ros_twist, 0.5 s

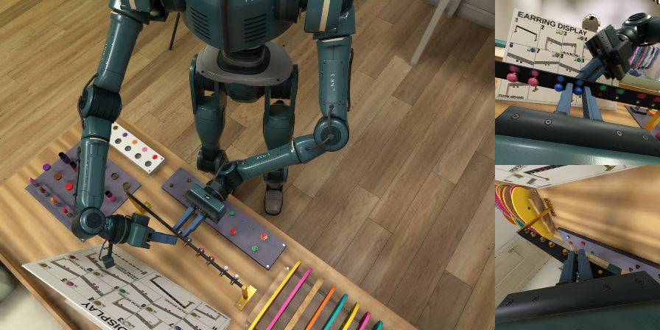R 558 -93 118, -15 74 -66, -35 -66 -67, 6. L 529 -72 114, 88 -48 0, -48 -88 0, 19. Base. Camera 808 174 1037, -47 -10 -88, -16 99 -3

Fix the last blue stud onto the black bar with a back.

right_twist: {linear: {x: 0.009, y: -0.013, z: 0.009}, angular: {x: 0.00, y: 0.00, z: 0.00}}
right_gripper: {position: 0.017}
left_twist: {linear: {x: -0.028, y: 0.015, z: 0.000}, angular: {x: 0.00, y: 0.00, z: 0.00}}
left_gripper: {position: 0.020}
cmd_vel: {linear: {x: 0.000, y: 0.000}, angular: {z: 0.000}}
